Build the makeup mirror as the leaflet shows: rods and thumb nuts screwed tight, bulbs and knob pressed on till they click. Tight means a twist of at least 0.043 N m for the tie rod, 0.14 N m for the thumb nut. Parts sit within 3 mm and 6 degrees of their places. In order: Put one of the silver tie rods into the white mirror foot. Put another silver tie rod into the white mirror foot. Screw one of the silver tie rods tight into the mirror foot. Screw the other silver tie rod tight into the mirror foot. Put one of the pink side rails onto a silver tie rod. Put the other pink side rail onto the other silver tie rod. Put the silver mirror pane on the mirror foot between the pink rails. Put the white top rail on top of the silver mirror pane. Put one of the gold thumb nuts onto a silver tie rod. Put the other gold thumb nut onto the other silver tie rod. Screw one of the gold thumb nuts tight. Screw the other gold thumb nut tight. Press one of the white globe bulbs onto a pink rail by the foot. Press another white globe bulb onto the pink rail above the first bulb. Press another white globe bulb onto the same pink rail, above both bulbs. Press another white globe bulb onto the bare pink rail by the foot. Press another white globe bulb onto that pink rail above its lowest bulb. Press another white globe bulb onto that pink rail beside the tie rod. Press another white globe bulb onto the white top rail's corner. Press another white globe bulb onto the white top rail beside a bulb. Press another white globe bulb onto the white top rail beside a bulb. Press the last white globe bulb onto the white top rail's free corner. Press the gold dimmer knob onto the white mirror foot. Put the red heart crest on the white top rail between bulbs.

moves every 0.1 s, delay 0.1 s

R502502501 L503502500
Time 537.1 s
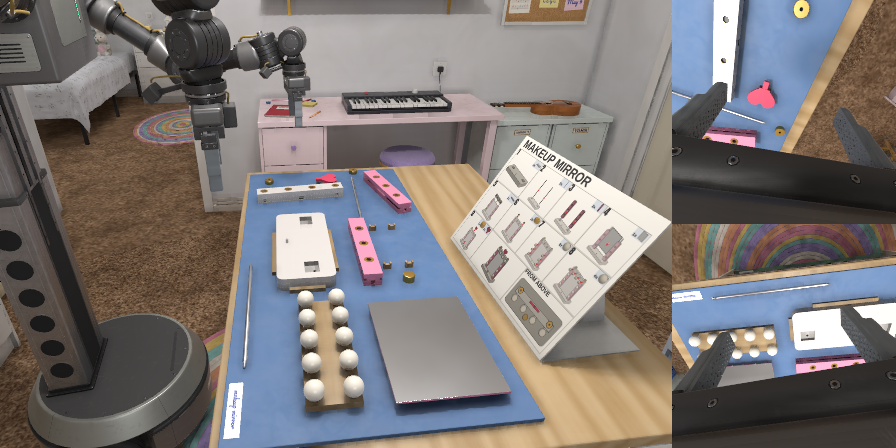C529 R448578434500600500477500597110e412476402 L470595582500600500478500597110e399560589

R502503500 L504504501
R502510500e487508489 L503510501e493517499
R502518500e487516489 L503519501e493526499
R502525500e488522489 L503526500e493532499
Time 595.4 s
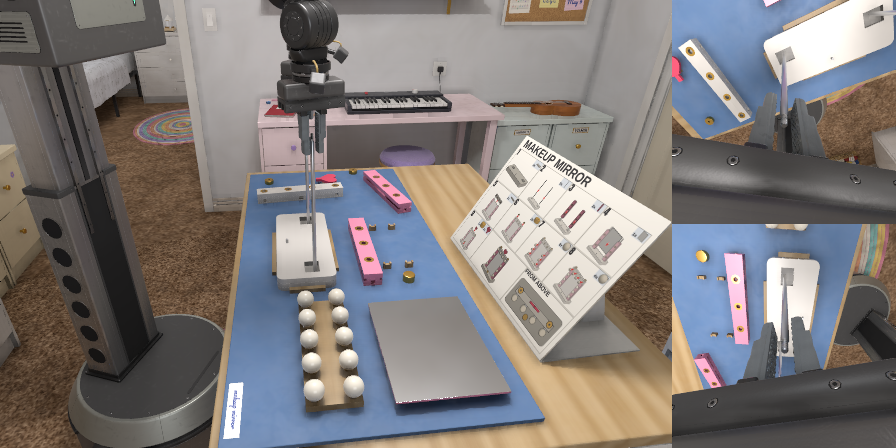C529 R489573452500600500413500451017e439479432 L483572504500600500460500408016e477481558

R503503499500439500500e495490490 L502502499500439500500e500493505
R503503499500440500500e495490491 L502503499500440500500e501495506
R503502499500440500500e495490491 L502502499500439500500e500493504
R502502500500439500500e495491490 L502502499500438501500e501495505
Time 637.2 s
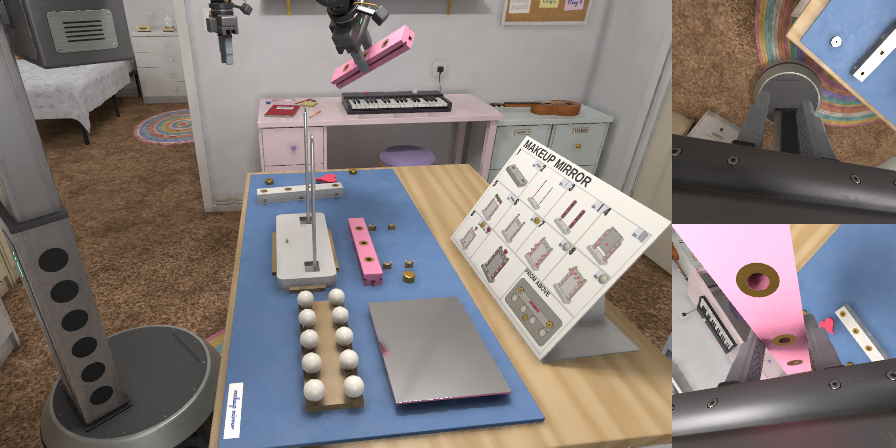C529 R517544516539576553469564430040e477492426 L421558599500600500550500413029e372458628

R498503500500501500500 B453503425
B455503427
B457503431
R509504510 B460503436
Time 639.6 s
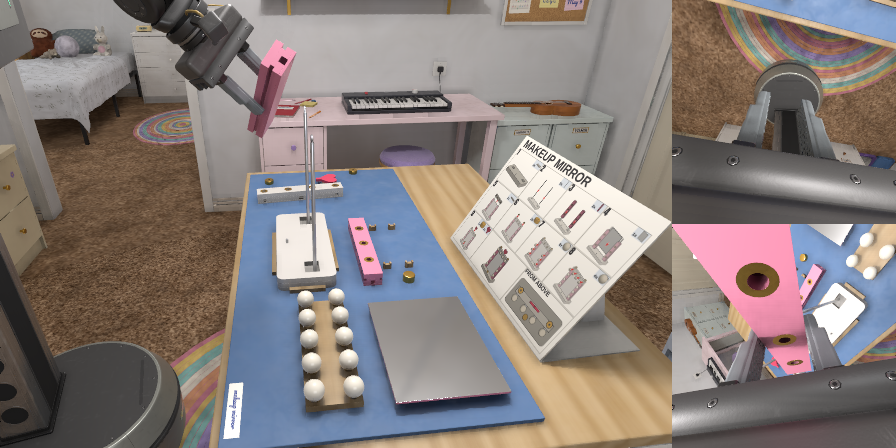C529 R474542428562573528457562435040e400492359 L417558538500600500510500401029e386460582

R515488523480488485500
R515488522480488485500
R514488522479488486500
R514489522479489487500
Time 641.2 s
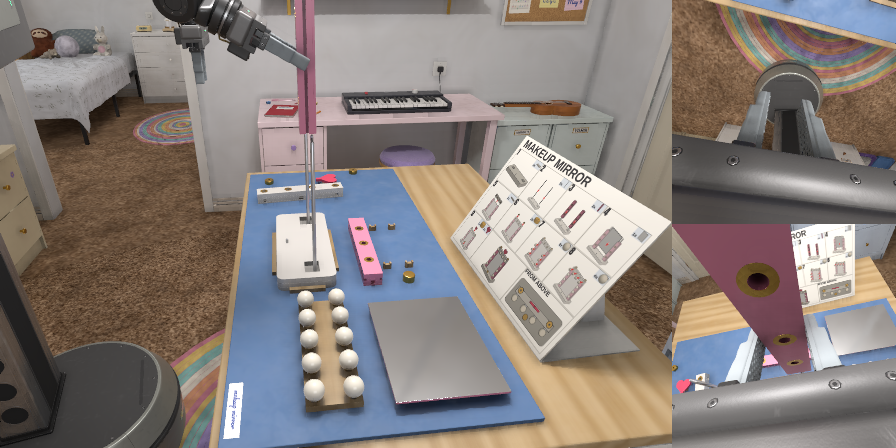C529 R487533452586550510511500401040e424487386 L417558539500600500510500401029e386460582

R503502500
hold
R504504500
R504506499
R503508499
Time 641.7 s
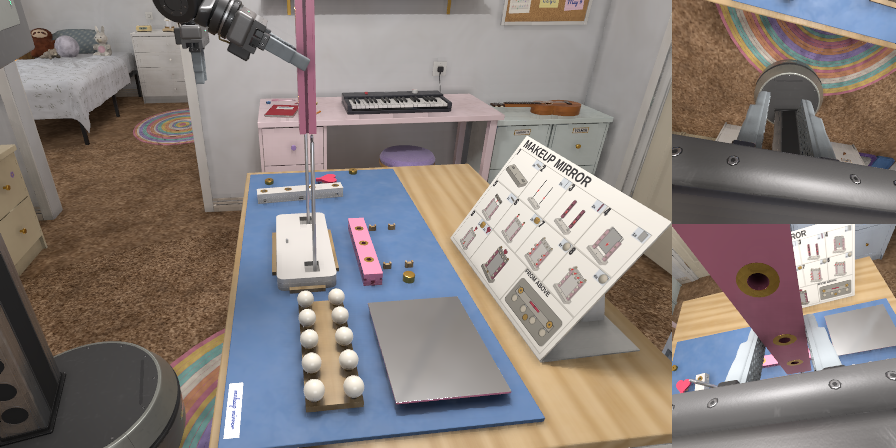C529 R488533452586550510511500401040e424487386 L417558539500600500510500401029e386460582

R503508500
R503508500
R503508500
R502508500
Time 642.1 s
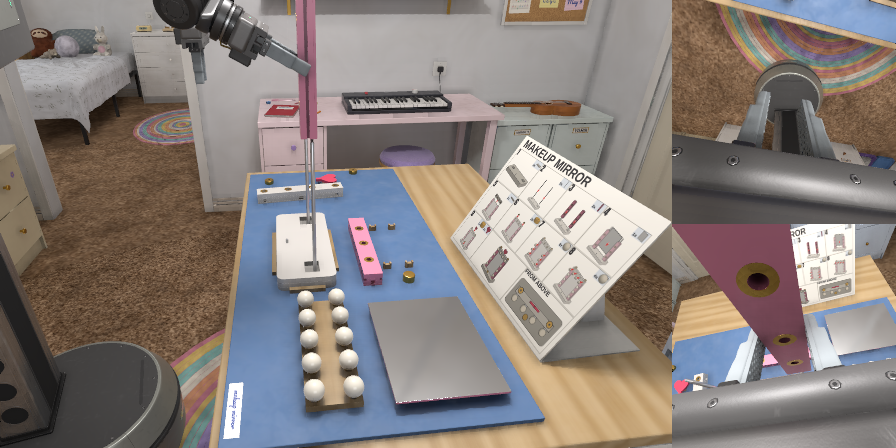C529 R488536452586550509511500401040e424488385 L417558539500600500510500401029e386460582

R502508500
R503508499
R503509499
R503509500
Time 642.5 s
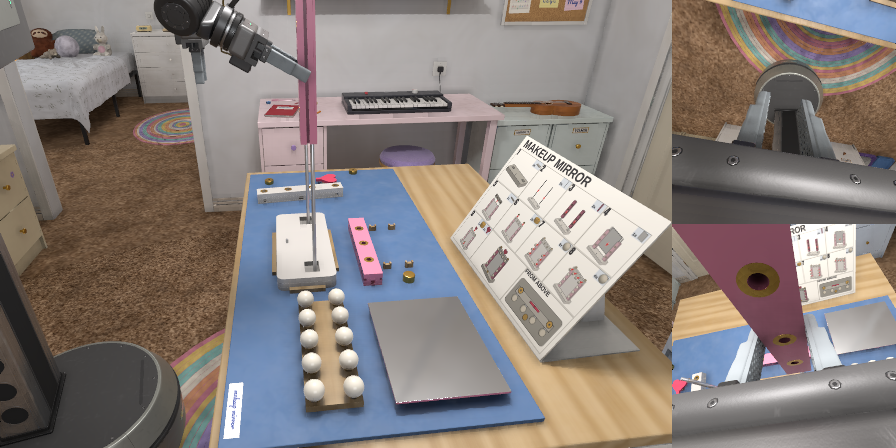C529 R488538452586550509511500401040e424490385 L417558539500600500510500401029e386460582

R502508500
R502506500
hold
R503502499
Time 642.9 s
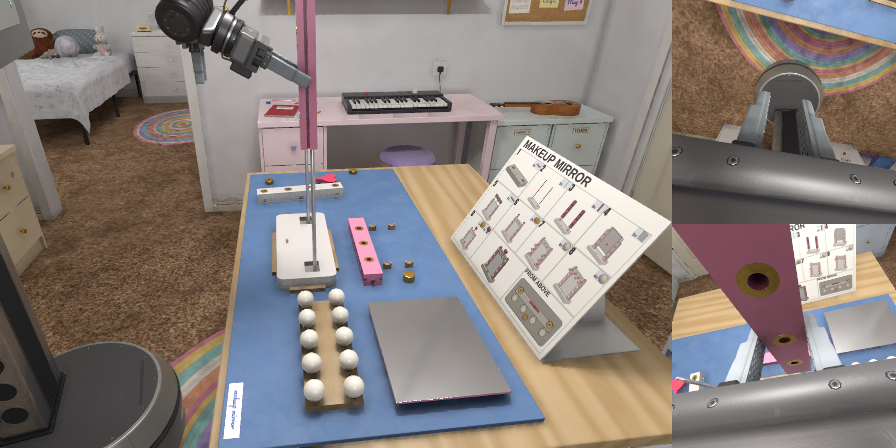C529 R488540452586550510511500401040e424491385 L417558539500600500510500401029e386460582

hold
R503502500
hold
hold
R503501500
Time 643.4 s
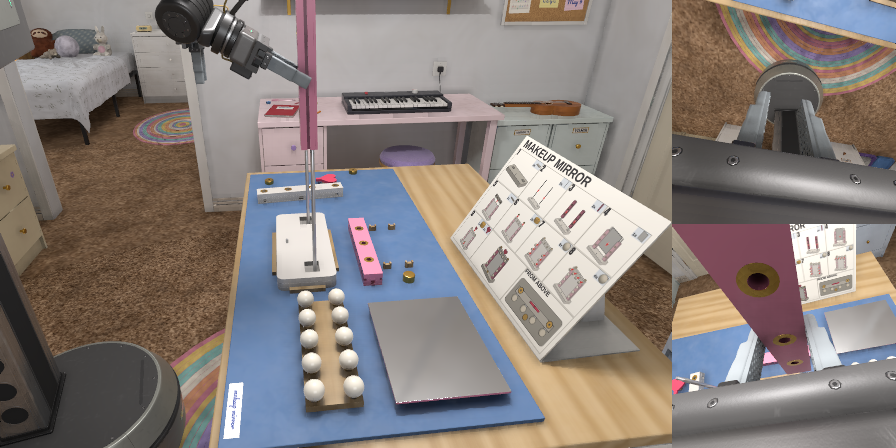C529 R488540452586550510511500401040e424492384 L417558539500600500510500401029e386460582

R504500500
hold
R503501500
hold
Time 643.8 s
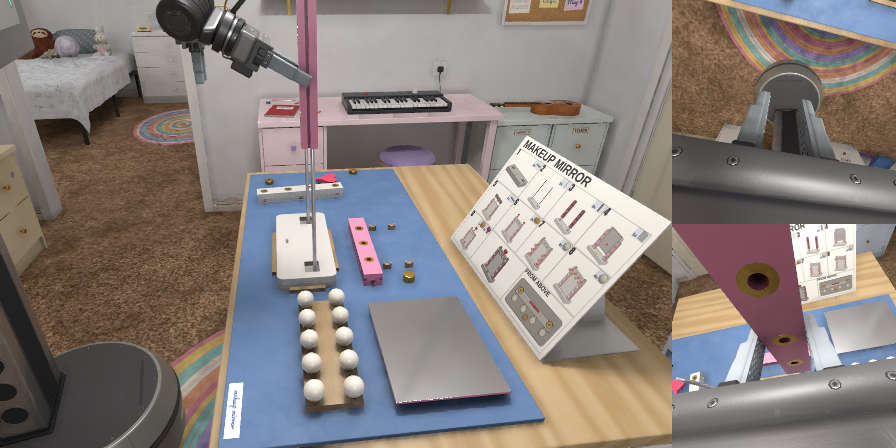C529 R488540452586550510511500401040e424491384 L417558539500600500510500401029e386460582

hold
R503515500
R503528501
R504540500e494518489
R504545500500499499500e492517487
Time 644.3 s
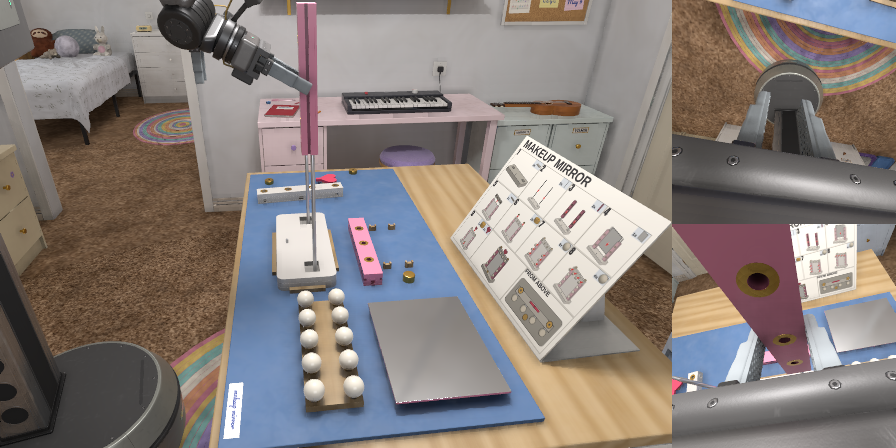C529 R488545452586550509511500401040e424494384 L417558539500600500510500401029e386460582

R502548500e490521487
R501548500e491522488
R501548499e492521492
R501548499e494519495
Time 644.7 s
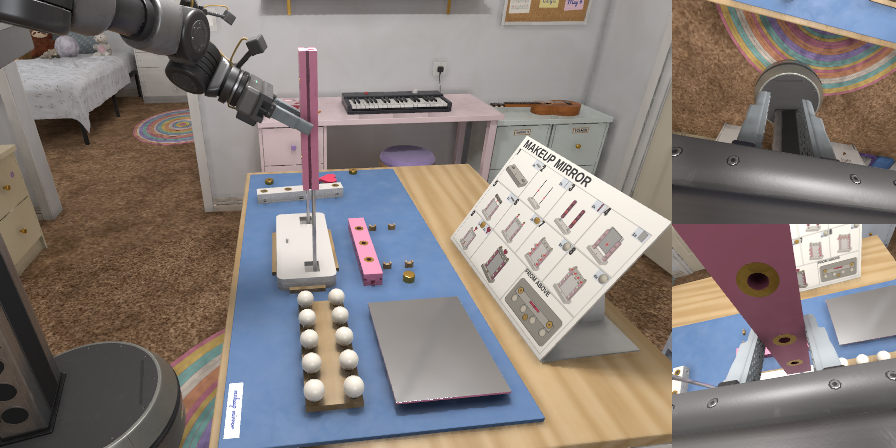C529 R488563452586550510512499401040e423503383 L417558539500600500510500401029e386460582

R502548500e497518500
R503548500e500517505
R503548501
R503547502
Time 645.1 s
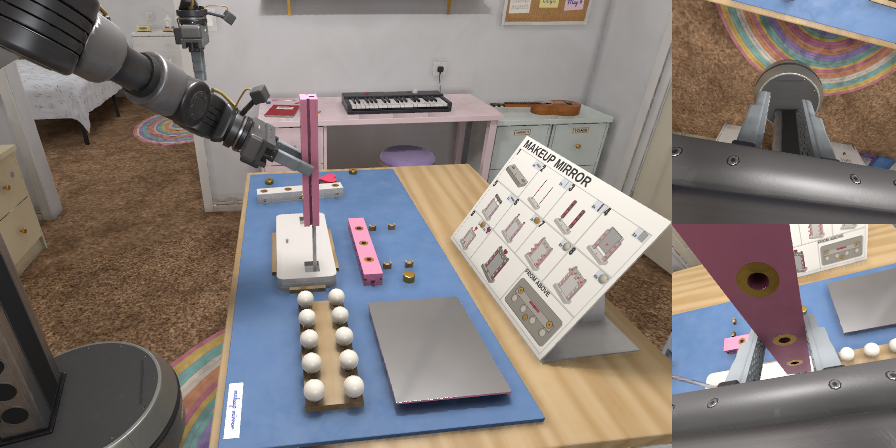C529 R488582452586550510512500401040e423513387 L417558539500600500510500401029e386460582

R502544502
R502537502
R502527501
R502520501
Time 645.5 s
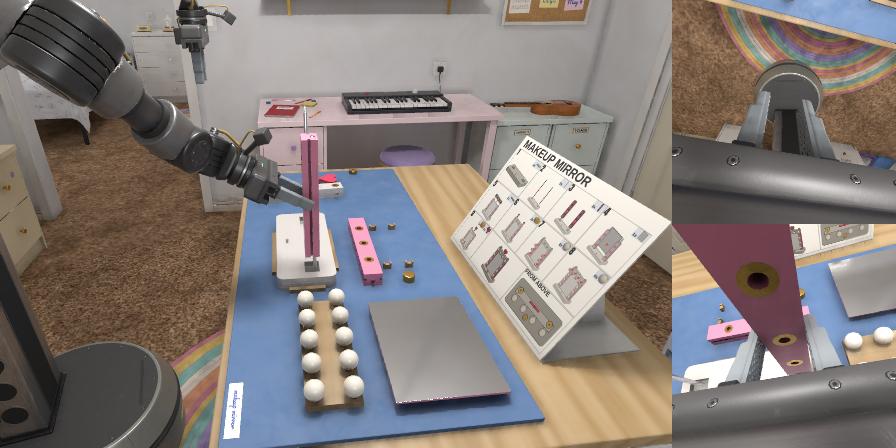C529 R488600452586550510512500401040e424522394 L417558539500600500510500401029e386460582

R502511502
hold
hold
hold
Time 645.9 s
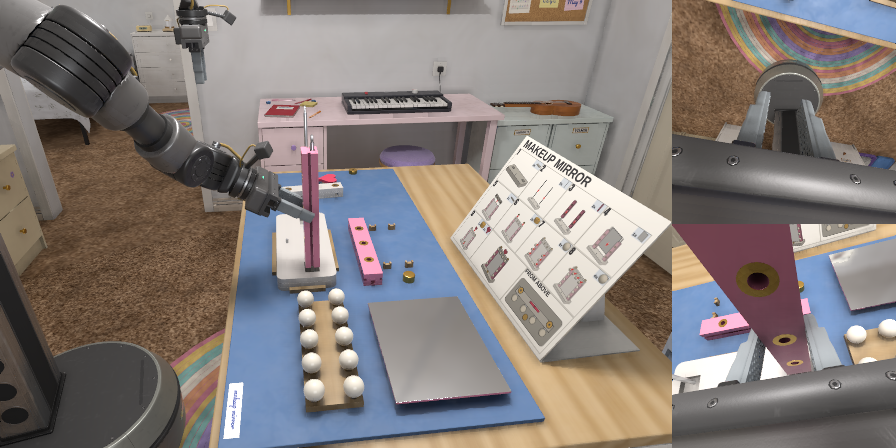C529 R488605452586550510512500401040e424526396 L417558539500600500510500401029e386460582

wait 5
R502503501
R502506501
R502507502
R503507502
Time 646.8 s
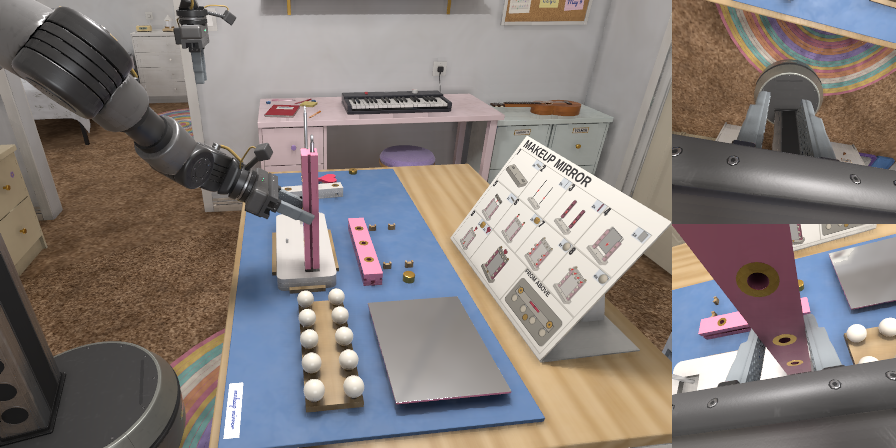C529 R488606452586550510512500401040e424526396 L417558539500600500510500401029e386460582

R503506502
R503506502
R502507501
R503507501
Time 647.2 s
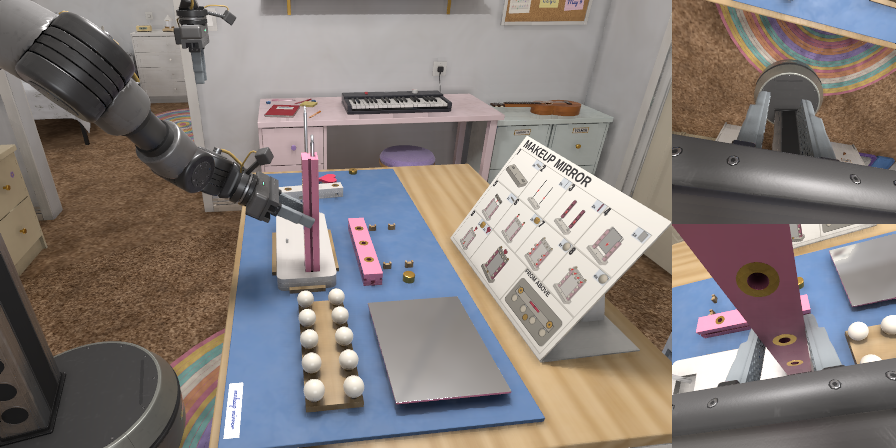C529 R488608452586550510512500401040e424527397 L417558539500600500510500401029e386460582

R503507501
R503507501
R503507501
R503505502
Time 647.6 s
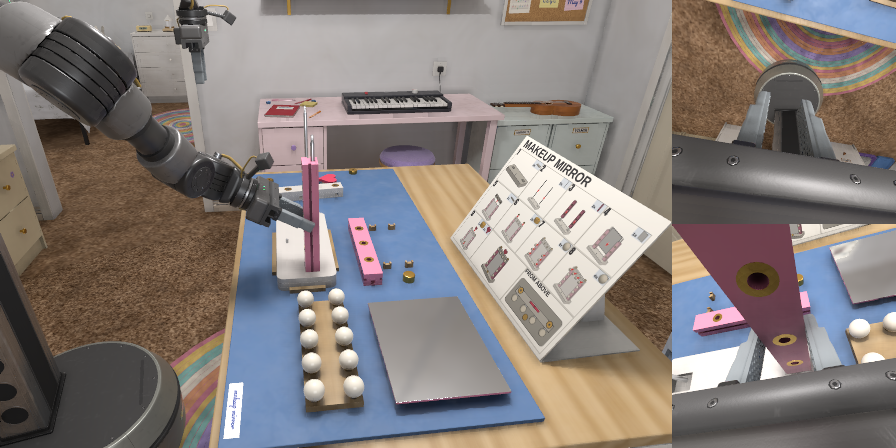C529 R488610452586550510512500401040e424529398 L417558539500600500510500401029e386460582

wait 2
R503504501
hold
R503504501500500500520 L503503502500499500540
R502503502 L506508509499493499540
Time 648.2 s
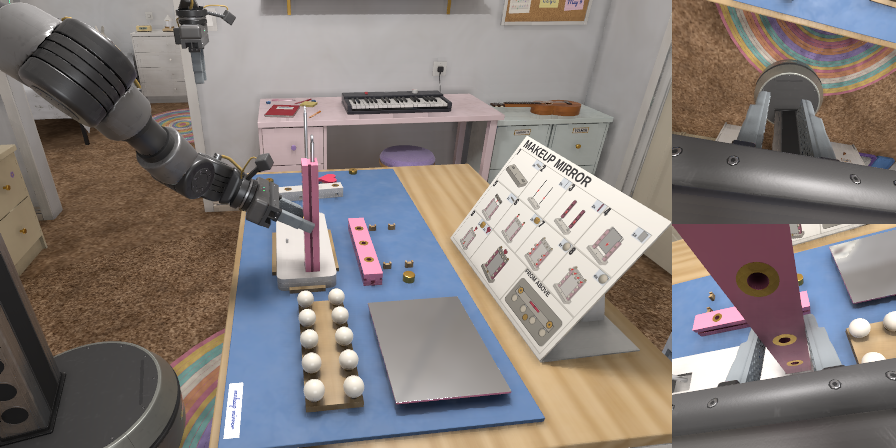C529 R488610452586549510512500401040e424529398 L417558539500600500510500401029e386460582

L511515519497486499540
R502502502 L515523530495478498533
R500500502 L518528538494472497500
R492495501e494496485 L519530543493469497500
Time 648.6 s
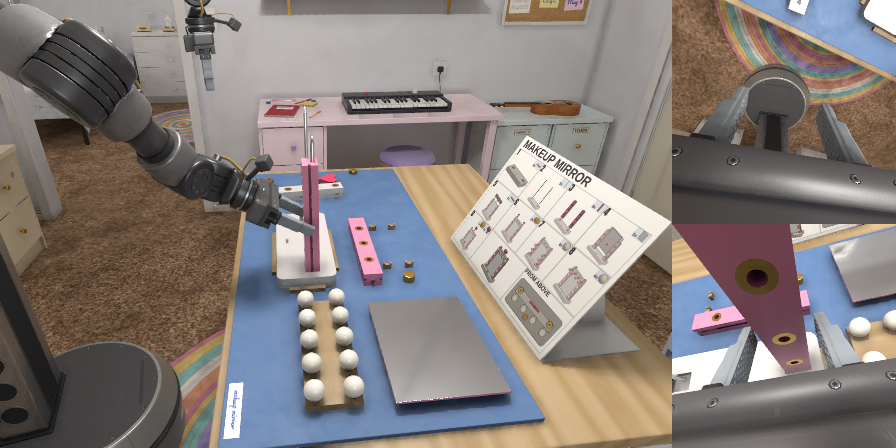C529 R488611452586550510511500401060e424530398 L421565548503600496533495406075e385465589

R484490500e490496478 L519530545492468497500
R481489498e491495479 L519531545492468497500
R481491498e491497481 L520531545492468498500
R479495498e490502484 L521530544491469499500
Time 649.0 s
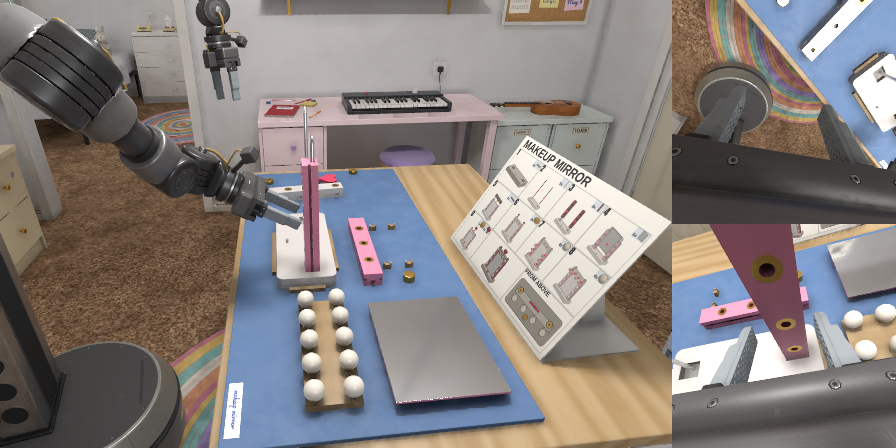C529 R480606451586550510511500401060e422529393 L428577566511599488571484431075e381478606

R476500497e488508486 L520529543491470499500
R475503498e488513490 L516524534493476499500
R477503498e488515493 L512517524496484499500
R487503498 L508509512498492500500
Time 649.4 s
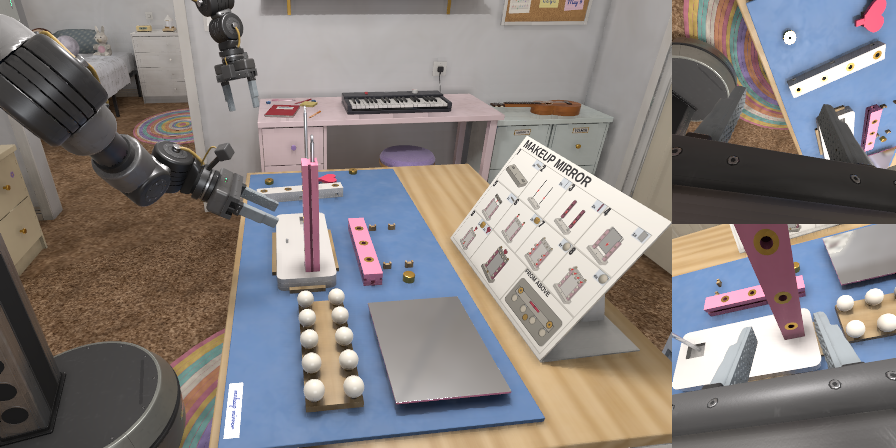C529 R469605450586550510512500401060e417533389 L434587582518597482591477465075e376490616

L504504504499497500500
hold
hold
R504502502
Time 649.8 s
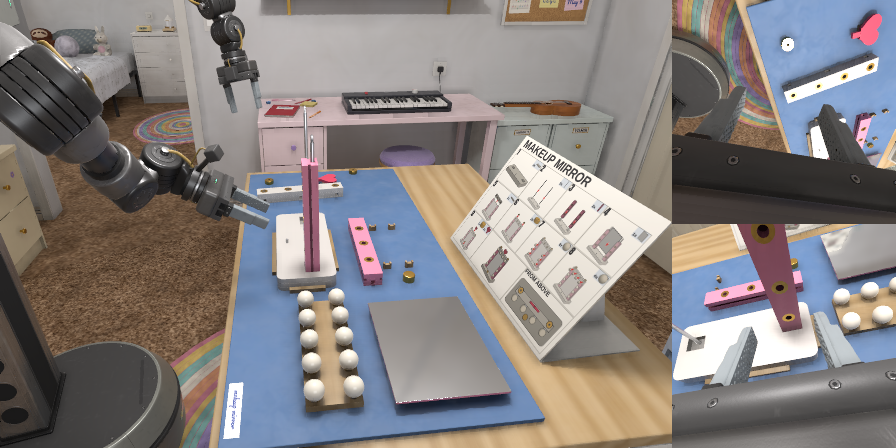C529 R466605449586550510511500401060e416535388 L435588583519596482592476470075e375492617

hold
hold
hold
hold
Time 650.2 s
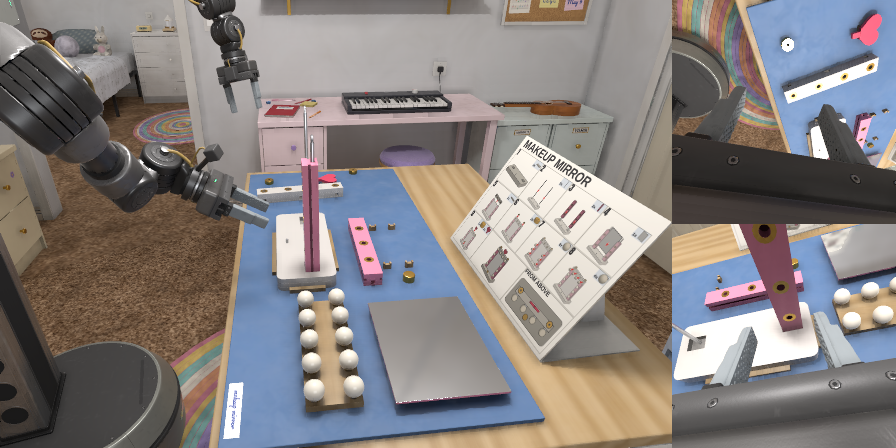C529 R466605449586549510511500401060e416535388 L435588584519596482592476470075e375492617

R505503500
R504503500
hold
hold
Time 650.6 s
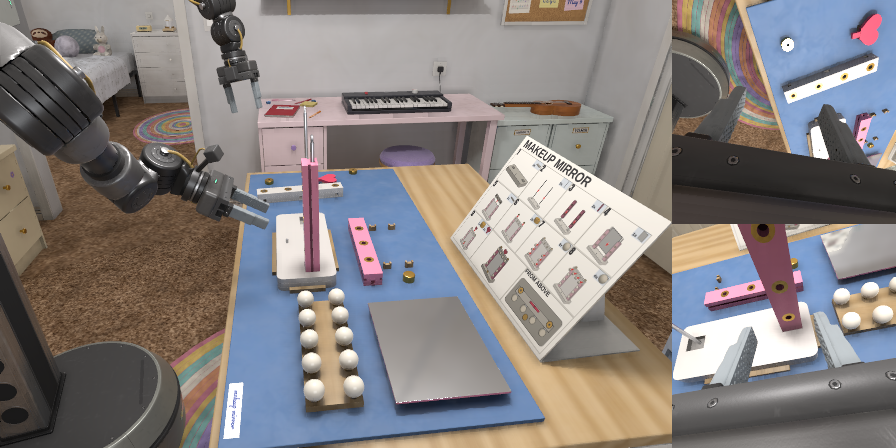C529 R466605449586549510511500401060e416535388 L435588584519596482592476470075e375492617

hold
hold
B503500494
B509500483
B515500469
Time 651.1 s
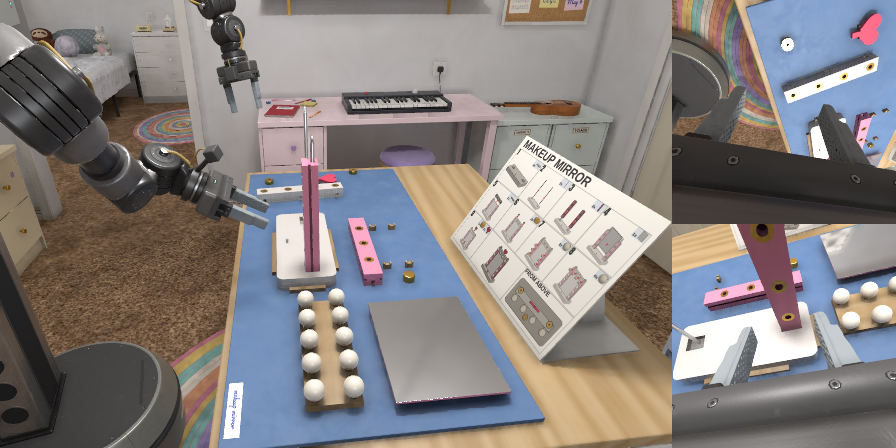C529 R466605448586549509511499401060e416535388 L436588583519596482592476469075e376492617

R507504499 L506504499 B521499458
B526499448
L505503498 B530498441
B533498433
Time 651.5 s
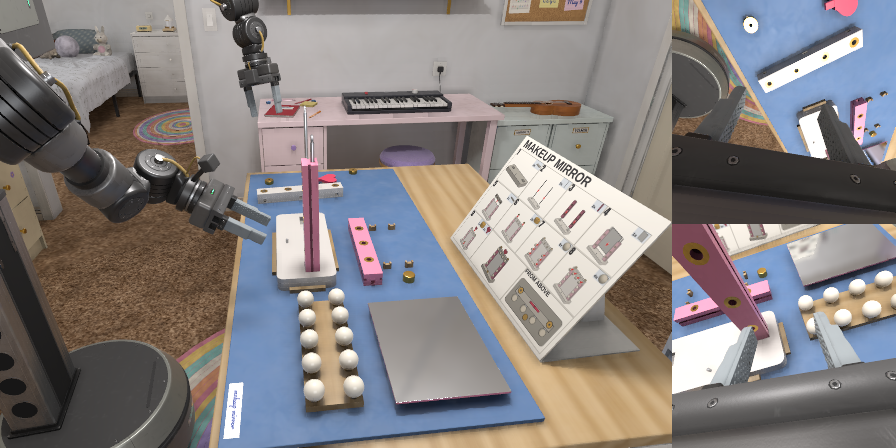C529 R468605432587549499499499400060e411535378 L455588569517596479588476458075e399492610

R503502499 B536498428
L503502499 B538498425
B539497422
R505503498 B538497423
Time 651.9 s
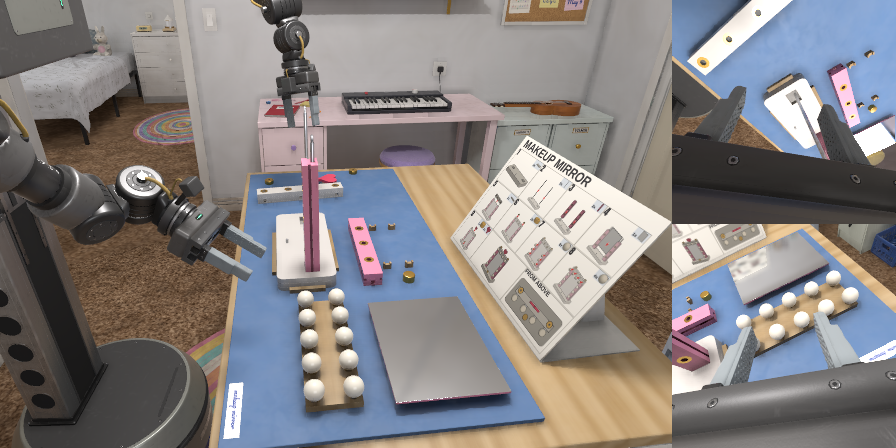C529 R467605402585549480478499402060e399535361 L483588539512596476577476441075e437492590

B536497431
B534498435
B529498443
L501501502 B524498450
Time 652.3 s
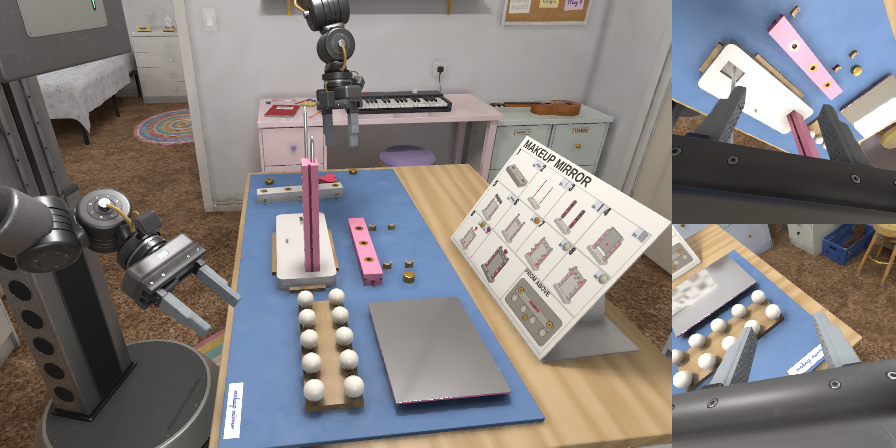C529 R459605371578550462457500410060e384535347 L505588501506597475562476425075e472492562

R503501500 B520499460
B515499474
R499501502 L497500504 B509499484
R494497505 L493497507
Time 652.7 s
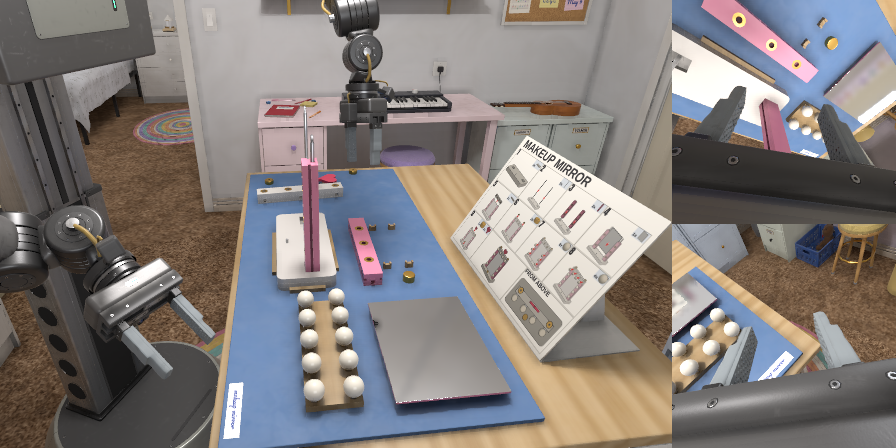C529 R454606354573550453446500416060e374535341 L516589477502597474552477418075e489491544

R492495506
R494500504
R499505501500500500500
L505509497
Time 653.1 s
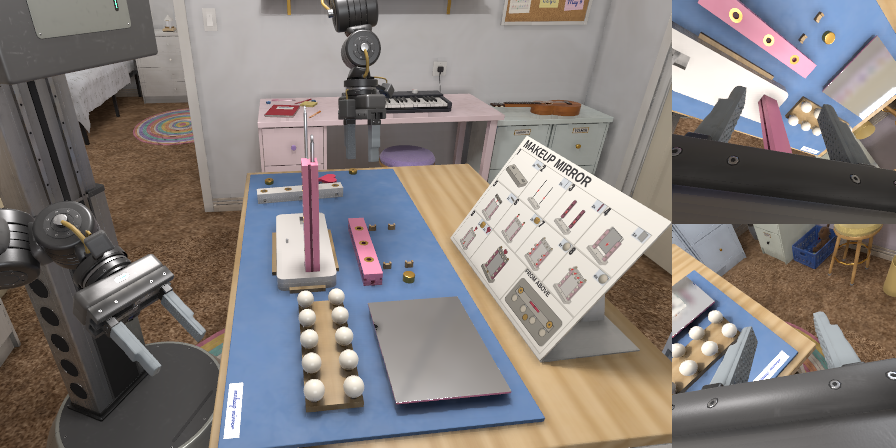C529 R451604355573549452445500416060e373535340 L513586478503596474551476417075e490490545

R505508498
hold
hold
hold
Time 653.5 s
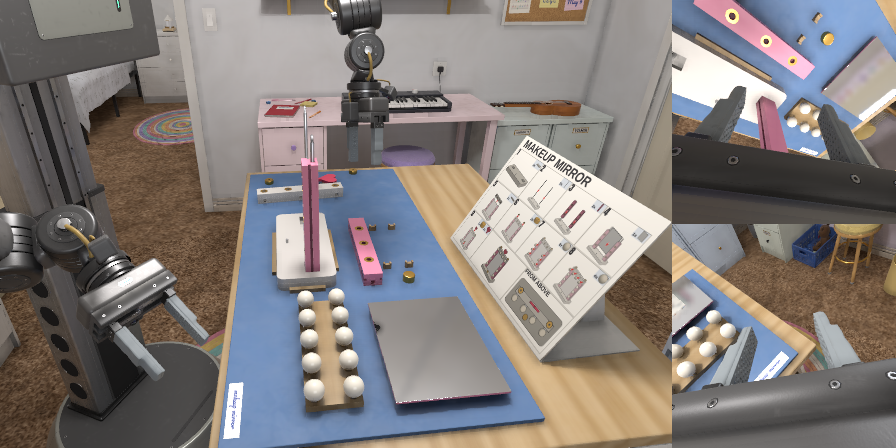C529 R452605354572550452445500416060e373535340 L515588477502597474551477417075e490490544

hold
hold
R502502499 L502511499498494502500 B500500500
L502521500496487504500
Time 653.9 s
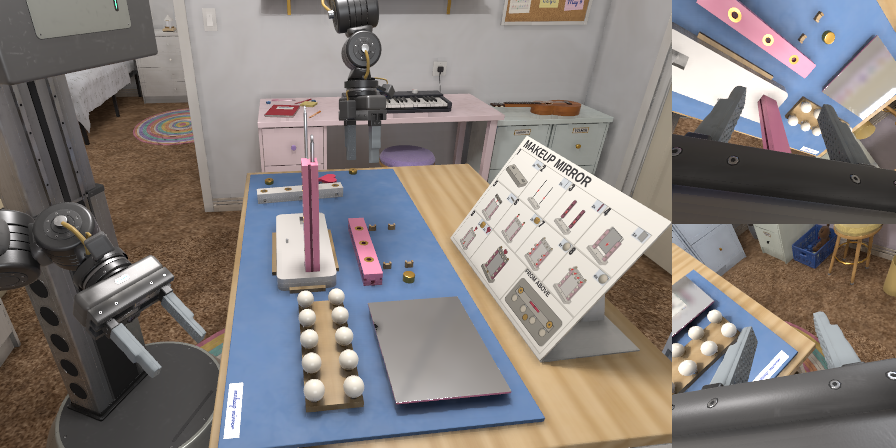C529 R452604354573550452445500416060e373535340 L514587477503597474551476417075e490490545

L501534500494479507500
L501543499493473509500
L502548497492470510500
L503549496492470511500
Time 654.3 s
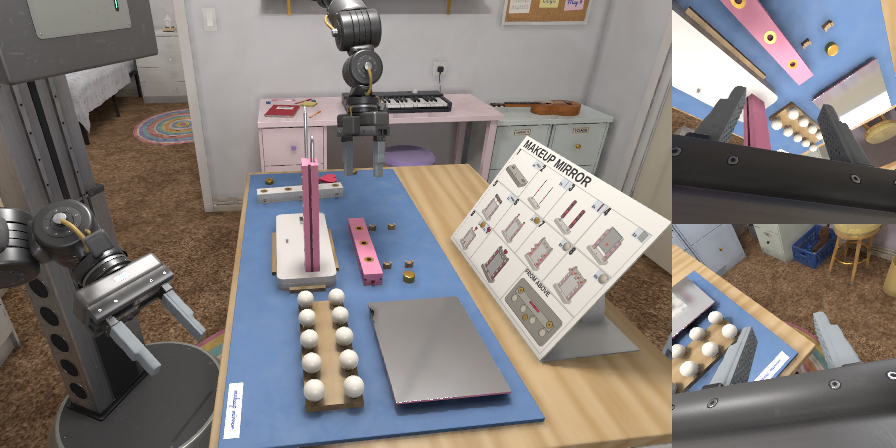C529 R452603355573550452445500416060e373535340 L515597477502595468573477436075e489501547

L503549498492470512500
L502548500491470512500e491541506
L502546500491471511500
L502544499492473511500
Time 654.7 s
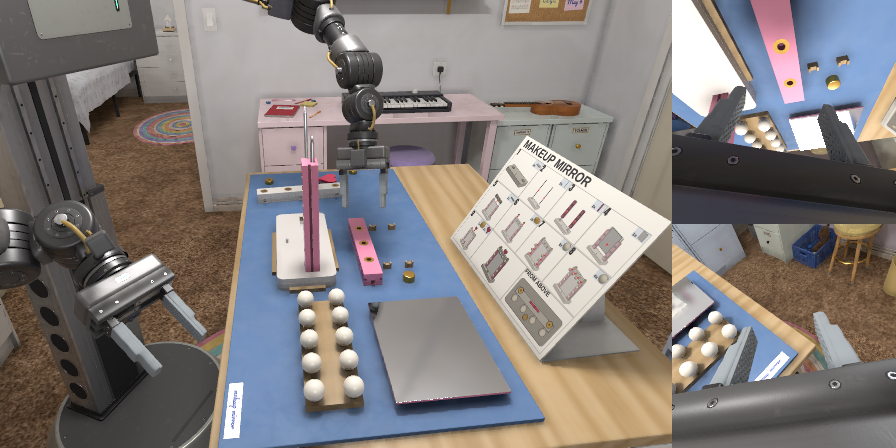C529 R452604354572550452445500416060e373535340 L516616475503591458596486476075e486519549

L502536498493478510500
L502528498495484507500
L501517499497492503500
hold
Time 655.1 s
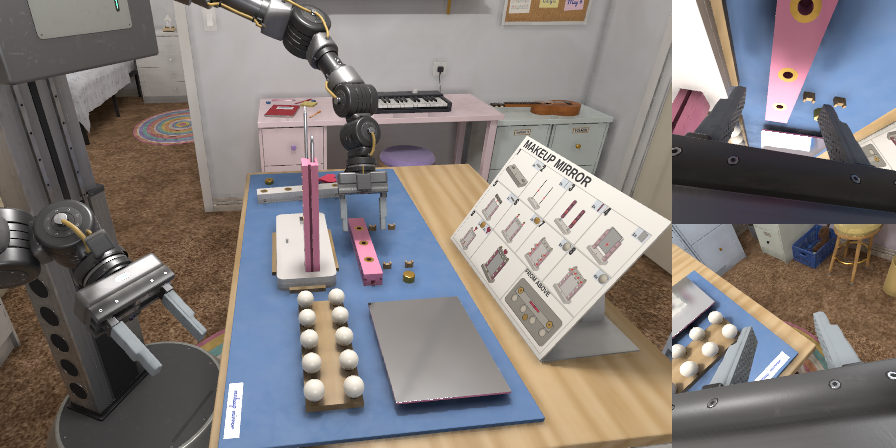C529 R452603354572550452445500416060e373535340 L517629475505587451600499508075e482533550

L500504501500500500500
R500505501
L500505500
L500510499500500500481
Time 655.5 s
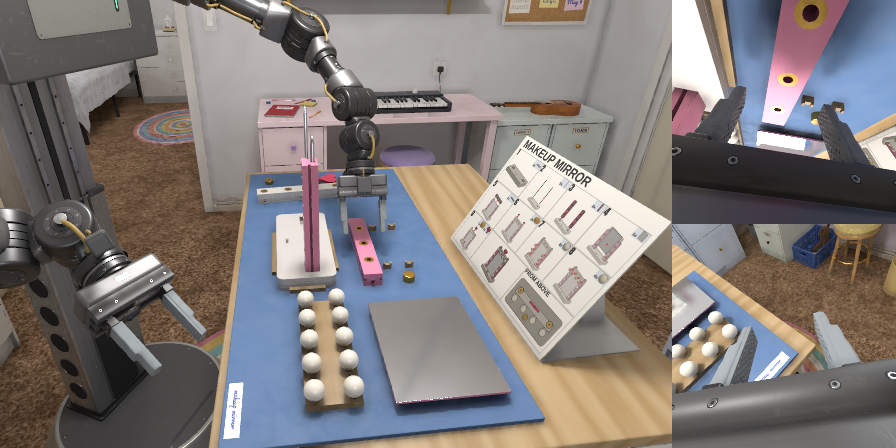C529 R452603354573550452445500416060e373535340 L517630475505586450599500510075e481534550

L501516499
L500523499
L500527499
L500527499
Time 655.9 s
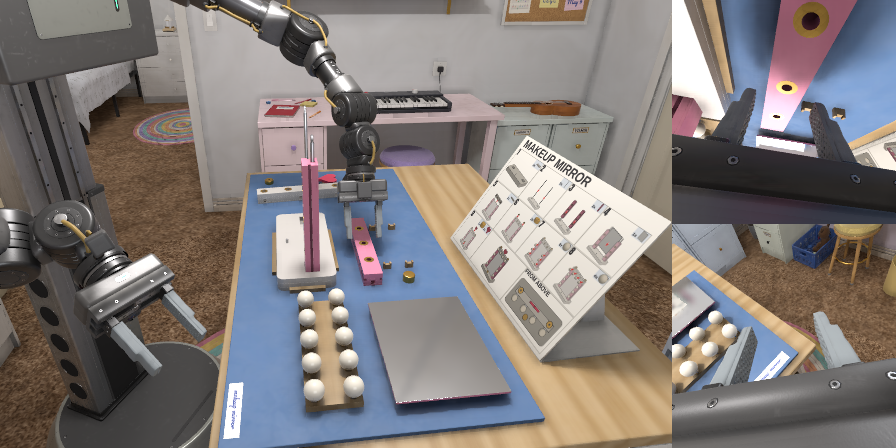C529 R452604354572550452445500416060e373535340 L517634474505586450599500510056e480536547

L500523499
L501517500500500500460
L501511501500500500460
L501507500500499500460
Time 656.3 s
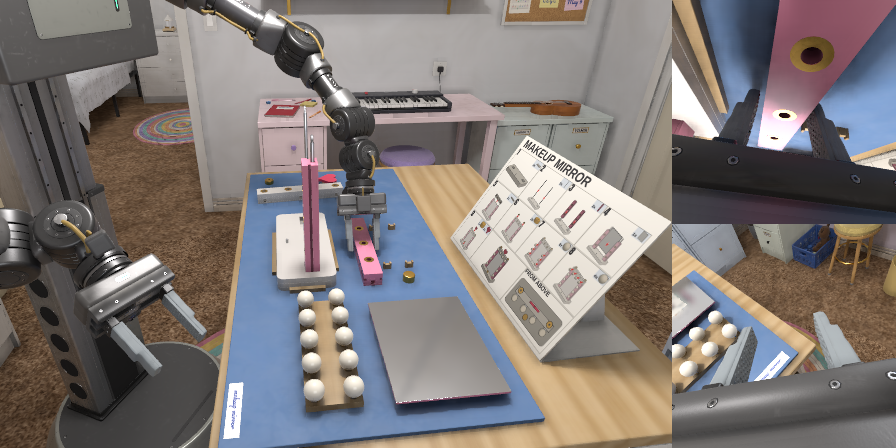C529 R452604354572550452445500416060e373535340 L517641474505586450599500510042e478542542

L500507500500500500490
L500507500500500500490
L500507500500500500490
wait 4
L500496500
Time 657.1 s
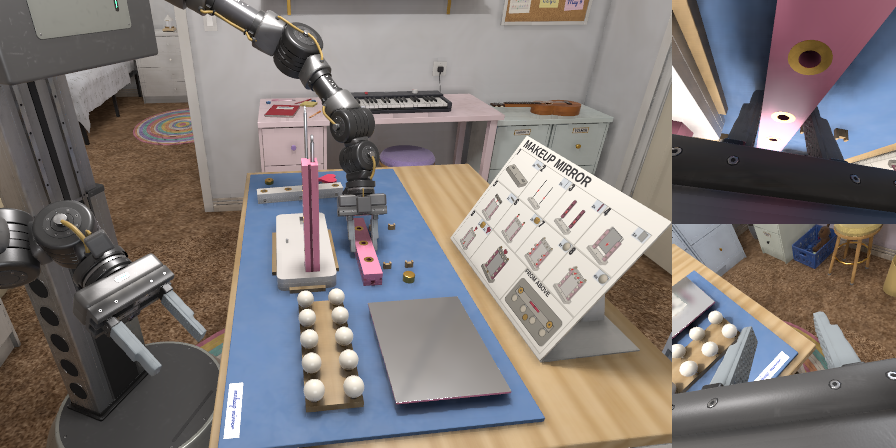C529 R452603354573550452445500416060e373535340 L517641474505586450599500510040e477542542

L501484500
L504472497500500498500
L504466494499501497500e512474515
L505458485498503494500e512470512
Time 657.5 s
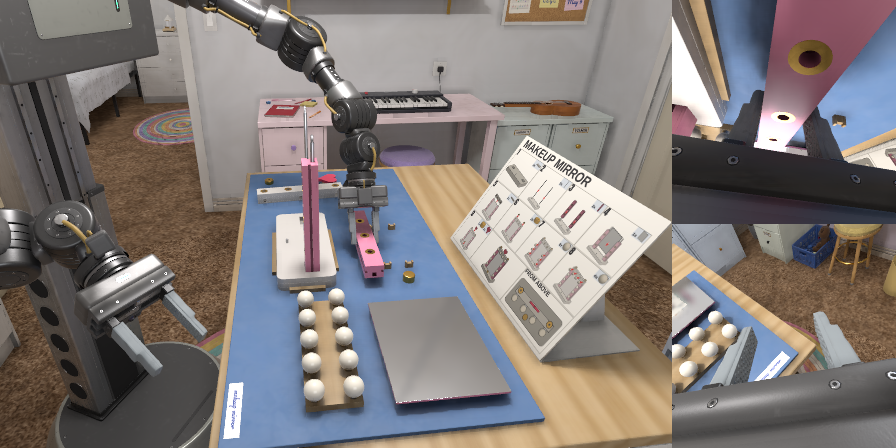C529 R452604354572550452445500416060e373535340 L517634474506587450599499510040e480537546

L507451478498504491500e512469508
L508448474497504489500e511470505
L508447473497504489500
L503448475497504490500
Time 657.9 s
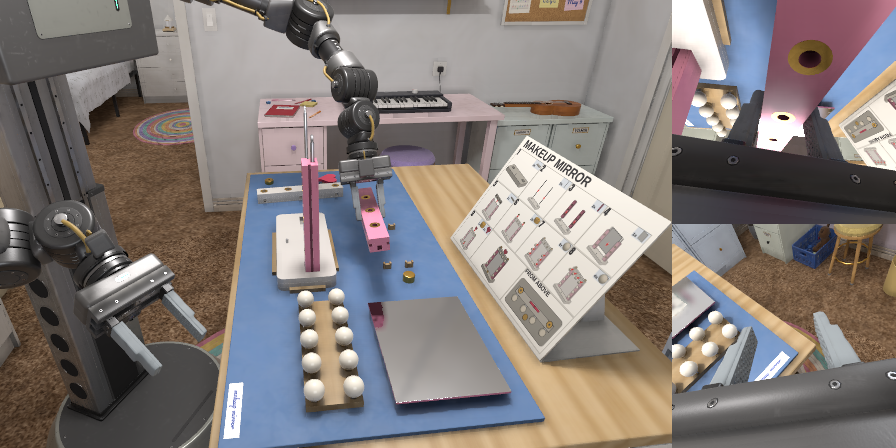C529 R452604354572550452445500416060e373535340 L520613466514584447599488506040e485525550

L497447475497505490500
L491448476497507490500e506471503
L486449478497508491500e506469500
L481449479497508491500
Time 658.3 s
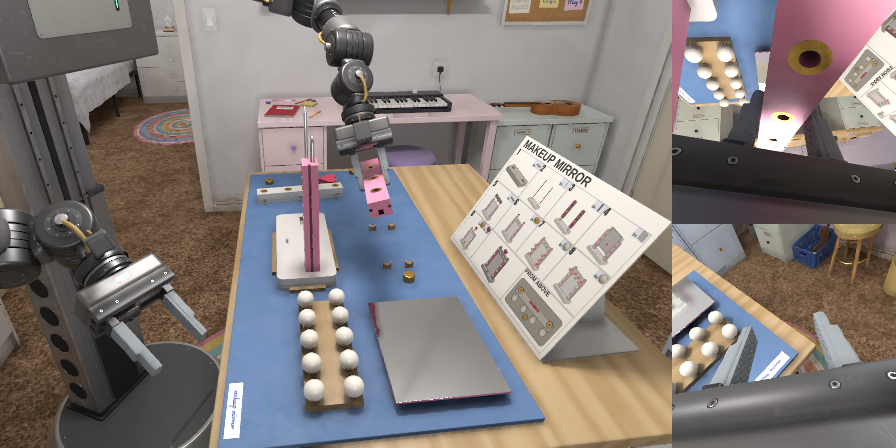C529 R452604355572550452445500416060e373535340 L519590455522579443596473500040e488513551

L476451481498508491500
L470453485498509491500
L465454490499510490500e502468501
L460458495501511489500
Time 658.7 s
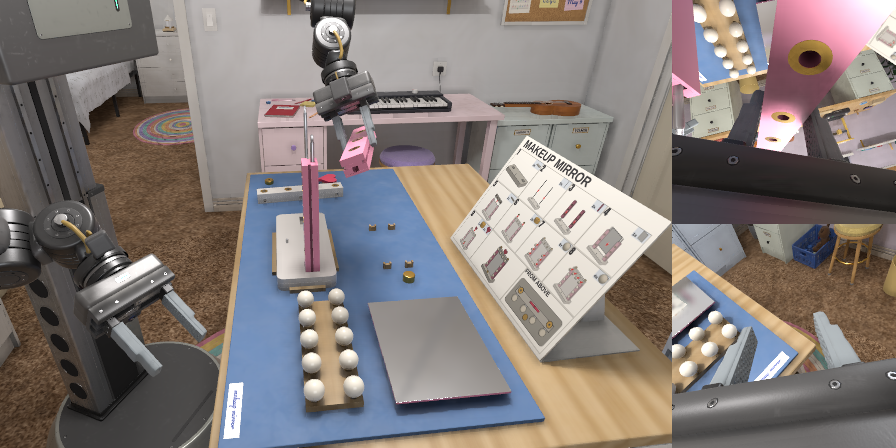C529 R452604354572550452445500416060e373535340 L510568447525574438591461490040e489502551

L455464500503511488500
L451472506506512486500
L450483513510513484500
L459501520515512482500
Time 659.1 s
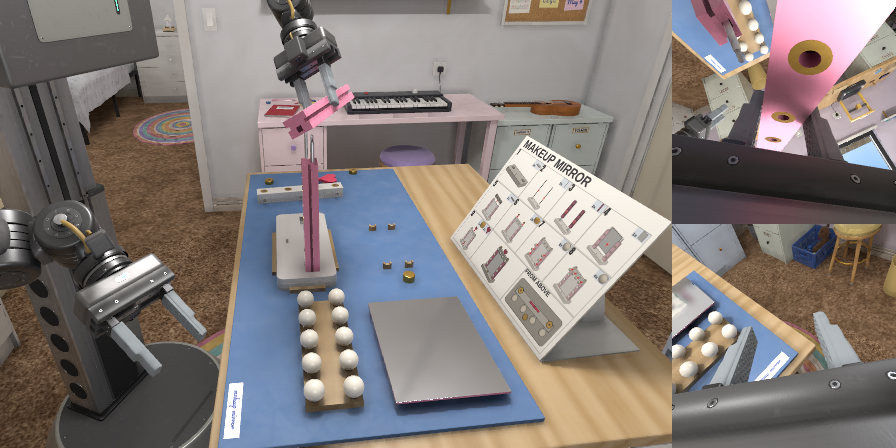C529 R452603354572550452445500416060e372535340 L492551447528572436580446474040e489488550

L471517523518509481500e495469457
L487531520519507481500e494480449
L499537515519505482500
L504537511516503486500
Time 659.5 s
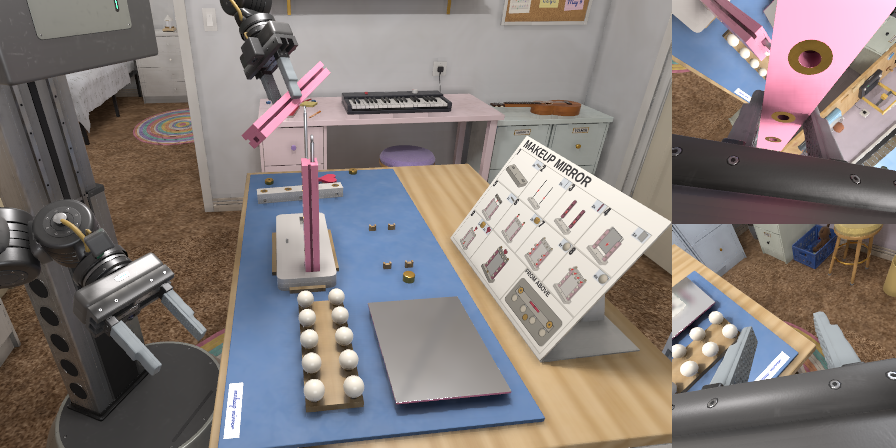C529 R452603355573550452445500416060e373535340 L479553455539576449559436451040e487476535

L505528506511501489500
L503518504506500494500
L501510503
hold
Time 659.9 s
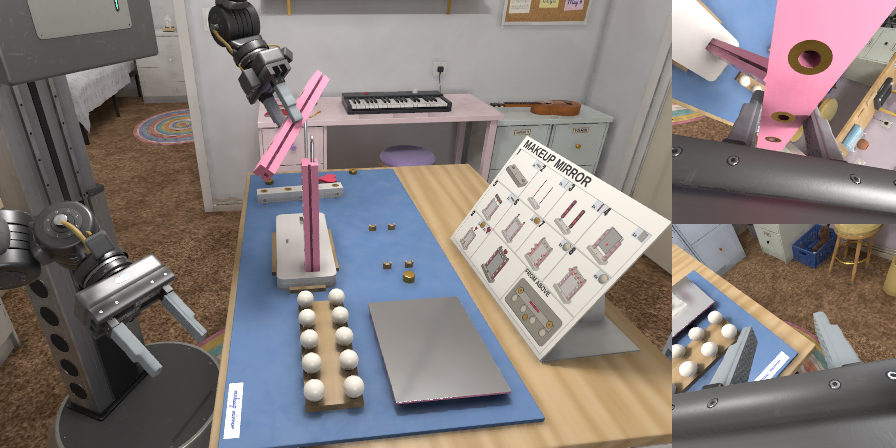C529 R452604354572550452445500416060e373535340 L480563458550577460548437438040e485478519

hold
hold
hold
hold
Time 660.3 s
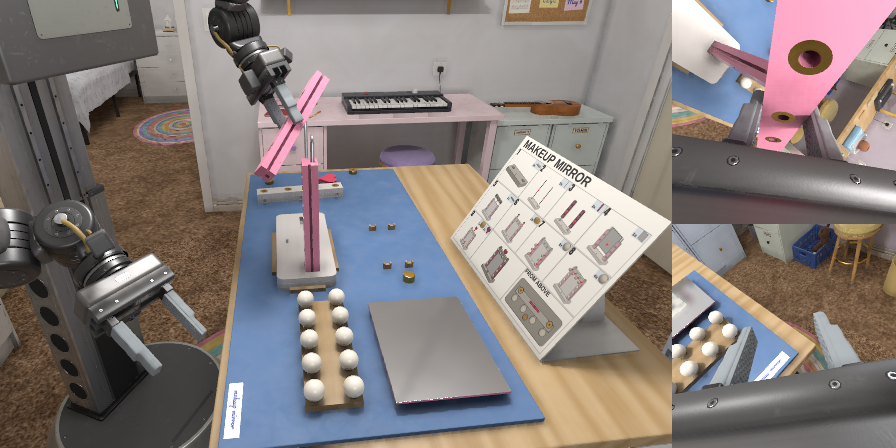C529 R452603355572550452445500416060e373535340 L480563458550577461548437438040e485478519

L500506501
L499508502
hold
hold
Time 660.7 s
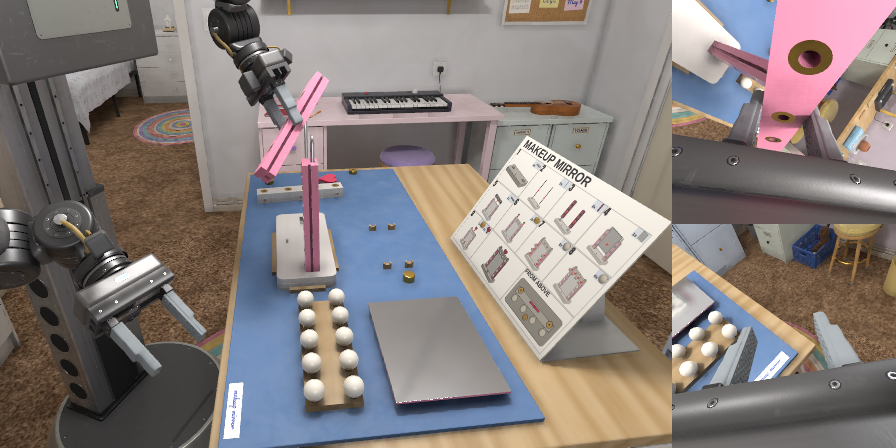C529 R452604354573550452445500416060e373535340 L480564458550577461548437438040e485479519

hold
L500505501
B495500504
B484500513
